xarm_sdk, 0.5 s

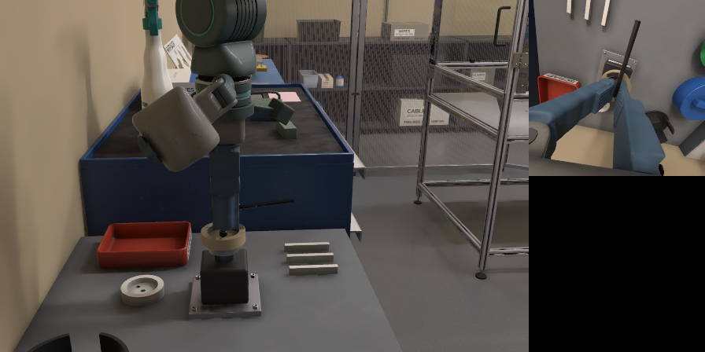R 513 -247 117, 1 0 -100, -25 97 0, 4. Camera 354 342 392, 17 -92 -34, -98 -18 0
arm.set_servo_cartesian([513.1, -247.5, 116.9, -179.8, 0.6, -165.8])
arm.set_gripper_position(37)

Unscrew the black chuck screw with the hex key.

arm.set_servo_cartesian([514.8, -252.1, 115.6, -179.7, -0.1, -104.6])
arm.set_gripper_position(0)
